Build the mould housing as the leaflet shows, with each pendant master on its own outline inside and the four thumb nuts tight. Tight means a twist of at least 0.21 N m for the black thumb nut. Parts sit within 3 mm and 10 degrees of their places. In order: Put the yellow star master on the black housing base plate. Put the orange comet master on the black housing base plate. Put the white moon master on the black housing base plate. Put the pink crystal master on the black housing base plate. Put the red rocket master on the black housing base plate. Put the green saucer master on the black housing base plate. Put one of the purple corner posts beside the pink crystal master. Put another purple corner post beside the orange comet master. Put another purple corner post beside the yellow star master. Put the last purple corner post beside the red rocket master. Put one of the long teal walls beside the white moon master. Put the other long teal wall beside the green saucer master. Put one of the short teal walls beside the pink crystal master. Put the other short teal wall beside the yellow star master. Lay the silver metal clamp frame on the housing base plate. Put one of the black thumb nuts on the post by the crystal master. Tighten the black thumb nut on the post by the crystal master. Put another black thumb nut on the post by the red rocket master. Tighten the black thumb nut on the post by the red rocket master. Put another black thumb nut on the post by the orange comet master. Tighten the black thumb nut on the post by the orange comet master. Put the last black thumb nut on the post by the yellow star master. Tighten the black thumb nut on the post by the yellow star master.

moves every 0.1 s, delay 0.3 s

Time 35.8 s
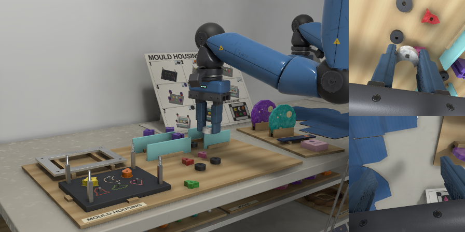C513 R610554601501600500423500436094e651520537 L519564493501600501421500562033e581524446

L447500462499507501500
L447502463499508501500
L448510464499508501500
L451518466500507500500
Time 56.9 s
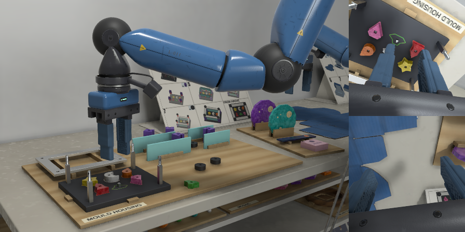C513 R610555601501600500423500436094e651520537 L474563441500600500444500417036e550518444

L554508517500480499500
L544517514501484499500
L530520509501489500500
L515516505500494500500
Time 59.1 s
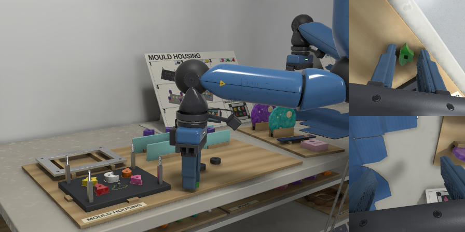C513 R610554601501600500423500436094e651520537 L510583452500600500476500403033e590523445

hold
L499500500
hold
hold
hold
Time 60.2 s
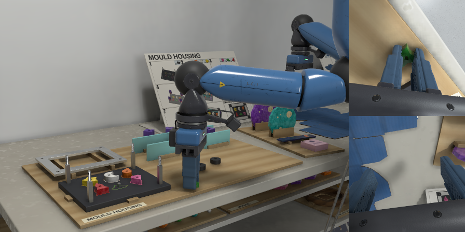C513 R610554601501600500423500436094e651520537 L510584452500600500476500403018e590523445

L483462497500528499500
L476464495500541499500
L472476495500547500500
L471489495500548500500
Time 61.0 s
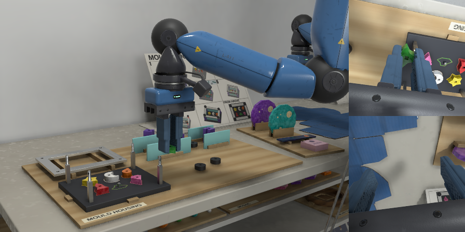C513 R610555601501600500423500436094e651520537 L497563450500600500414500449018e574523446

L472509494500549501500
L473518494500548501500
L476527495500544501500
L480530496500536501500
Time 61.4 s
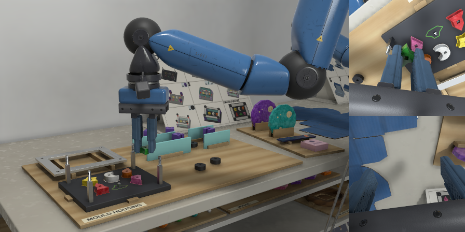C513 R610554601501600500423500436094e651520537 L484563448501600500402501521018e562522446

L488523498500522501500
L495512499500509501500
L500505500
hold
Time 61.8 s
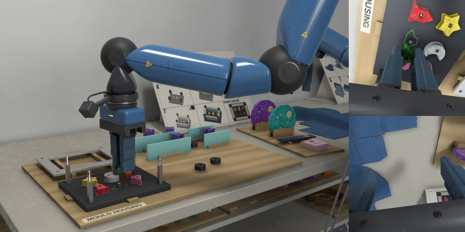C513 R610554601501600500423500436094e651520537 L473574446501600500436501576018e553519446

hold
L500500500
hold
L499501500500499500500
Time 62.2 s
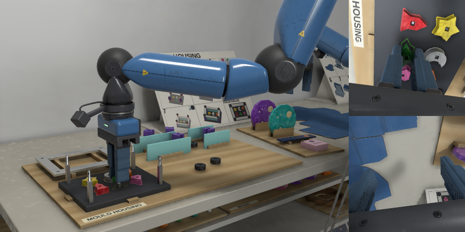C513 R610554601501600500423500436094e651520537 L472577446500600500442500581018e552519445

L499501500500498500500
L499502500500498500500
L500504500
L500505500
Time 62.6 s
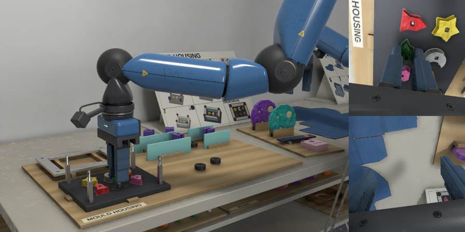C513 R610554601501600500423500436094e651520537 L472578446500600500441500581018e552519445

L500505500
L500504499
L500503500
L499502500
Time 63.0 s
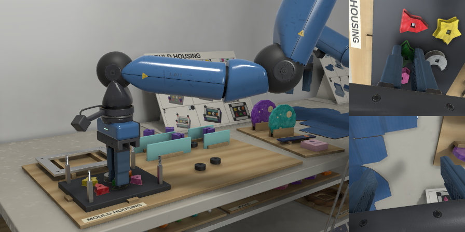C513 R610554601501600500423500436094e651520537 L472579446500600500440500580018e552519445

L499501500
hold
L500500500
hold
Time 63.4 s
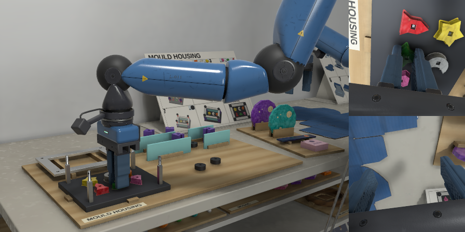C513 R610554601501600500423500436094e651520537 L472581446500600500440500580018e552519445

hold
L500500500500500500515
L500500500500500500507
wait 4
L500497499
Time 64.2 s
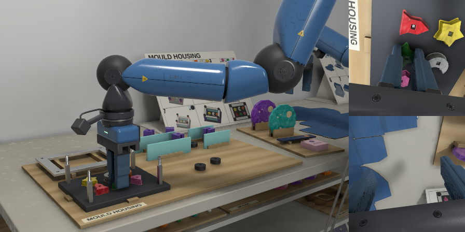C513 R610554601501600500423500436094e651520537 L472581446500600500440500580022e552519446

L500492499
L501481501500499500515
L503467504500498500500
L509463514500492500500
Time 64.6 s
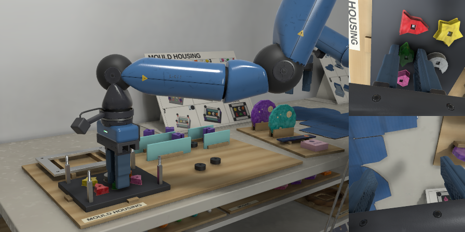C513 R610554601501600500423500436094e651520537 L472580446500600500440500580025e552519445

L517469529500484500500
L524480543500477499500
L530490552500472499500
L533498557500470500500
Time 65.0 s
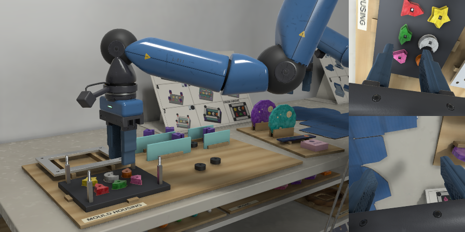C513 R610554601501600500423500436094e651520537 L474566450500600500433500574040e553519446

L534501558500469500500
L535501558501468499500
L535501557501468499500
L534501557501469499500
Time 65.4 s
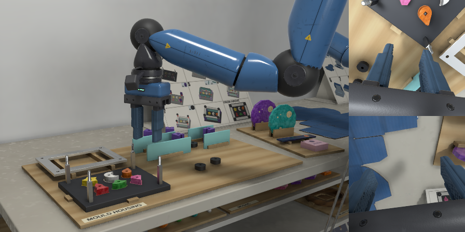C513 R610555601501600500423500436094e651520537 L487562473499600499409500540040e561521451

L534500557501469500500
L534500558500469500500
L534500558501468499500
L533501558501468499500
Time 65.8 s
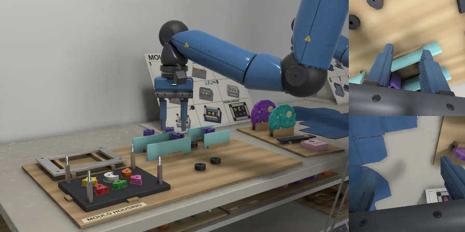C513 R610554601501600500423500436094e651520537 L502563498500600500400500494040e567522455

L533501558501469500500
L531506554501471500500
L527514546501475499500
L519517532501482499500
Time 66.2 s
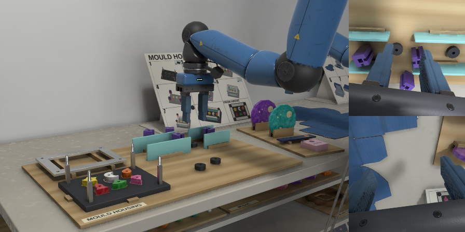C513 R610554601501600500423500436094e651520537 L516563523500600499414500449040e567521462

L510515517501491500500
L504510506501497500500
hold
L501501500
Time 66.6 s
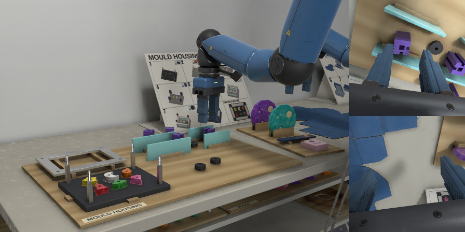C513 R610555602501600500423500436094e651520537 L526568540500600500435500424040e566519471

hold
hold
hold
L500501500500498500500
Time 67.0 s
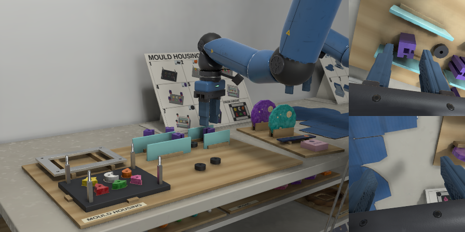C513 R610554601501600500423500436094e651520537 L527570541500600500436500423040e566519472

L500504500500497500500
L500511500
L500518500
L500517500
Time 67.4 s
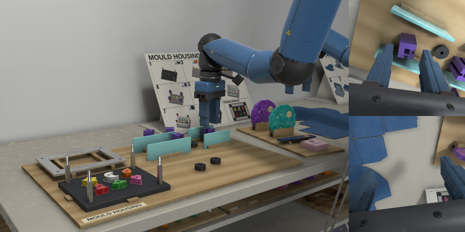C513 R610555601501600500423500436094e651520537 L527571541500600500437500422040e566519472

L500511501
L500505501
hold
L501500499
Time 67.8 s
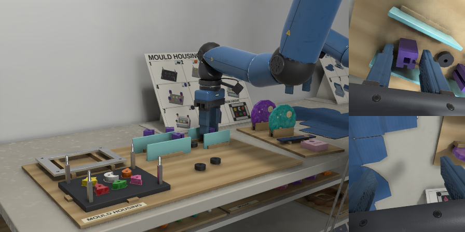C513 R610554601501600500423500436094e651520537 L527578541500600500438500422040e567519472

L501500499500500500460
hold
hold
hold
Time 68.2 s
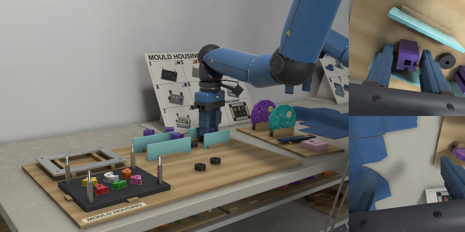C513 R610554601501600500423500436094e651520537 L527578541500600500438500422040e567519472

hold
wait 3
L500494500
L499486499
L498474497
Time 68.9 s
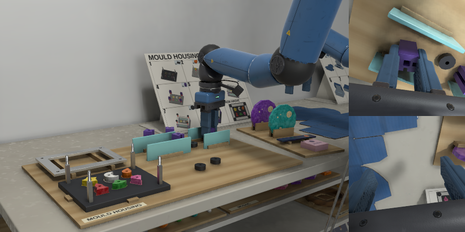C513 R610554601501600500423500436094e651520537 L527578541500600500438500422025e567519472

L497464491
L491461477500502500500
L485465461499504500500
L481478447499504500500
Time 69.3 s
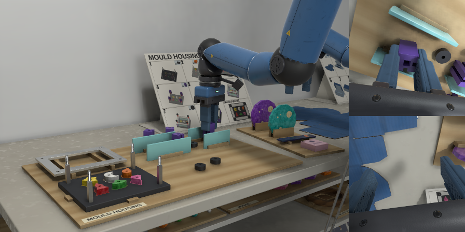C513 R610555601501600500423500436094e651520537 L526572541500600501438500422025e567519471

L479491440499505500500
L478498437499505500500
L478500437499505500500
L478501437499505500500
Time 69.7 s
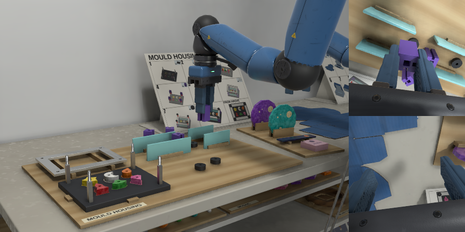C513 R610555602501600500423500436094e651520537 L521558525500600501434500425025e568521464

L477501437499505500500
L476500437499505500500
L476500436499506500500
L477500436499506501500
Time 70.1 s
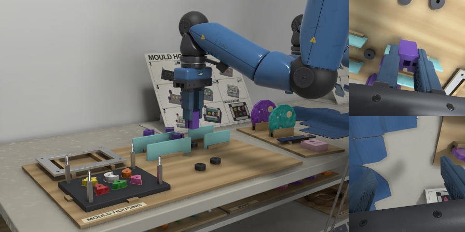C513 R610554601501600500423500436094e651520537 L511557498500600501429501430025e572523452

L477500439499505501500
L479500445499504500500
L483500453499504500500
L489502469
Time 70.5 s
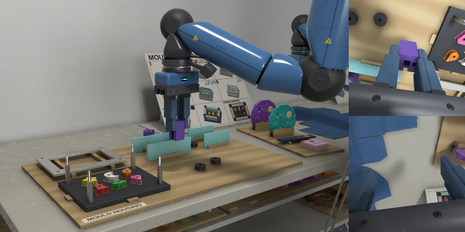C513 R610554601501600500423500436094e651520537 L501557470500600501423501436025e574523448

L494504484
L498503494499501500500
hold
hold
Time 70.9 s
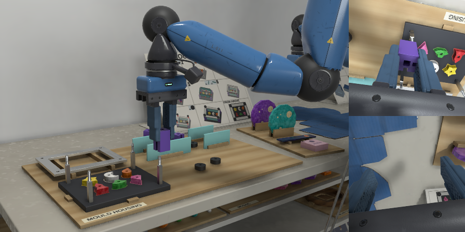C513 R610554601501600500423500436094e651520537 L494557451500600501420501440025e570523446

hold
hold
L500501501
L500503501
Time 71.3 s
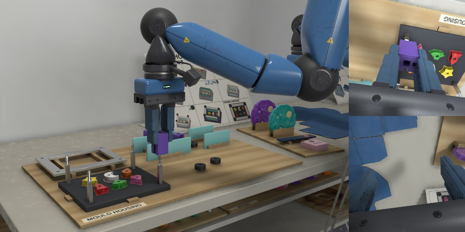C513 R610555601501600500423500436094e651520537 L493558449500600500419500441025e569523446

L500504501
L500505501
L500505500500500501500
L501505500
L501505500
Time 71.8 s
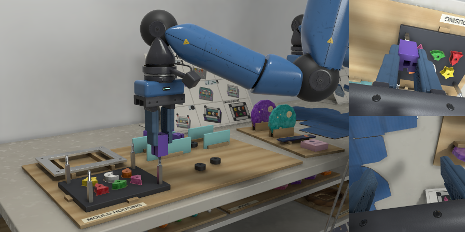C513 R610554601501600500423500436094e651520537 L493559450500600500419501441025e570523446

L500505500
L500505500
L500505500
L500505500
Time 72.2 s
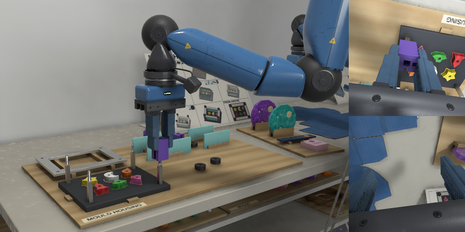C513 R610554601501600500423500436094e651520537 L493562450500600500419500441025e571523446

L500505500
L500505500
L500505500
L500505500
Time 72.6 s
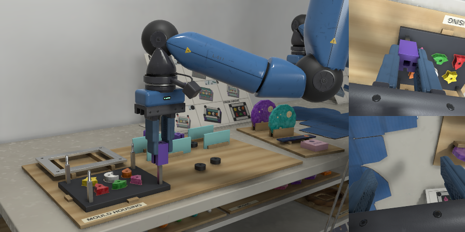C513 R610554601501600500423500436094e651520537 L493564450500600500419500441025e571523446

L500503500
hold
hold
L500505501
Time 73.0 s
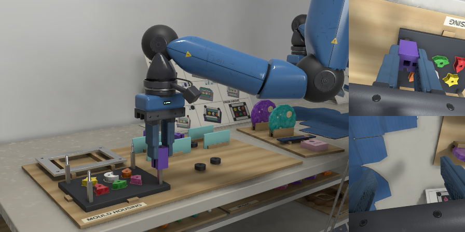C513 R610554601501600500423500436094e651520537 L493566450500600500419500441025e572523446

L500509501
L500512500
L500513500
L500512500
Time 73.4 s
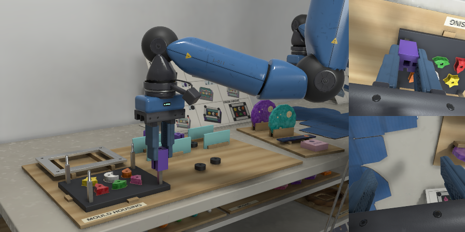C513 R610554601501600500423500436094e651520537 L493567450500600500419500441025e572523446

L500510500
L500508500
L499506500500500500515
L499503500500500500510
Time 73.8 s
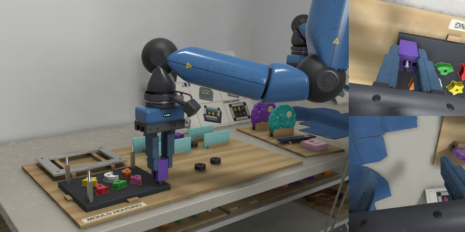C513 R610554601501600500423500436094e651520537 L493573450500600500419500441025e573523446

hold
hold
hold
hold
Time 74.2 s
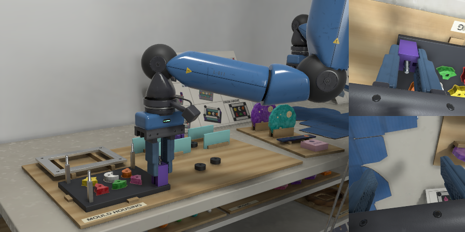C513 R610554601501600500423500436094e651520537 L493575450500600500419500441025e573523446

L501498500
L501493501
L501487501500500500505
L500477501
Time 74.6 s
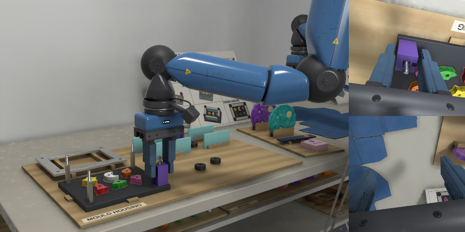C513 R610555601501600500423500436094e651520537 L493576450500600500419500441035e573523446

L500470504
L501476514500499500500
L504487527500498499500
L506494543500497499500
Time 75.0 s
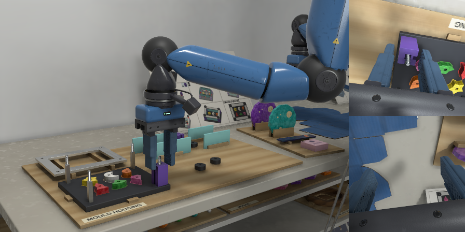C513 R610554601501600500423500436094e651520537 L493570450500600500419500441040e573523446

L508498556500497500500
L509499562500497500500
L509500564501497500500
L509500564501497500500
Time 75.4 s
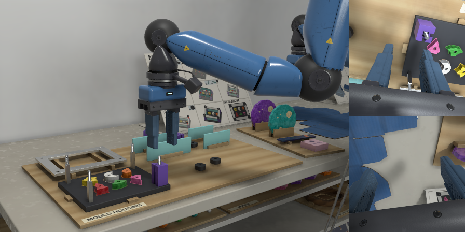C513 R610554601501600500423500436094e651520537 L494563462500600500421500439040e571523448

L508500564501497500500
L508501564501496500500
L509502563501496499500
L508509555501497499500
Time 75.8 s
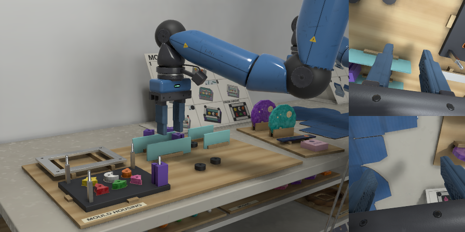C513 R610554601501600500423500436094e651520537 L498563490500600499424499435040e567522453

L506517544501498500500
L503517526
L501512510
L500506502
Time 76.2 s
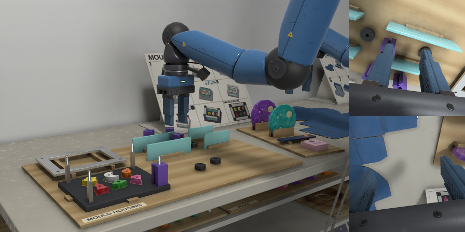C513 R610554601501600500423500436094e651520537 L502564516500600499427500431040e561519464

hold
hold
hold
L500502501500497500500
